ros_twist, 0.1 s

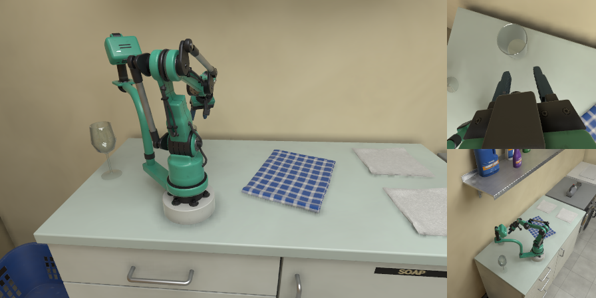R 209 235 164, 12 54 -83, 96 -27 -3, 39. Camera -315 -536 484, 57 69 -44, 77 -64 -2

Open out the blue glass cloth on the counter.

twist: {linear: {x: -0.058, y: 0.156, z: -0.077}, angular: {x: 0.31, y: -0.12, z: 0.57}}
gripper: {position: 0.039}
